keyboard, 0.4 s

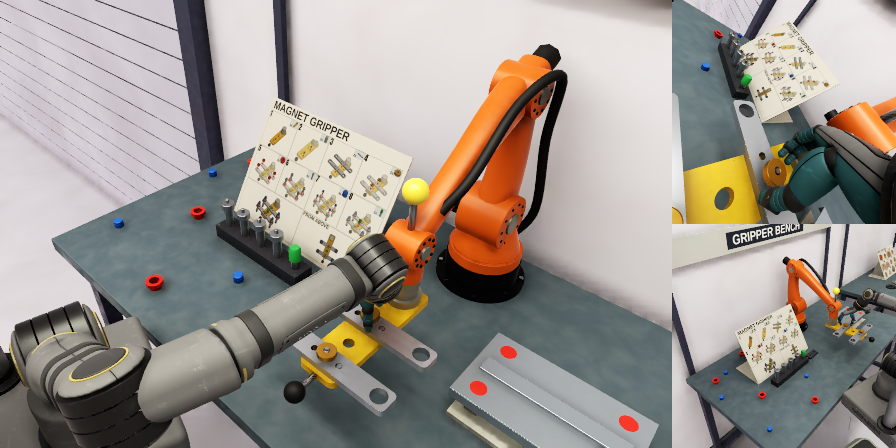R 63 611 592, 0 100 0, 22 0 98, 44, tips 13 11 104, 18 68 105, 4 67 106. Base. Camera 782, 1 60 80, 100 -1 0

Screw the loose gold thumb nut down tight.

> w1 q37 x1
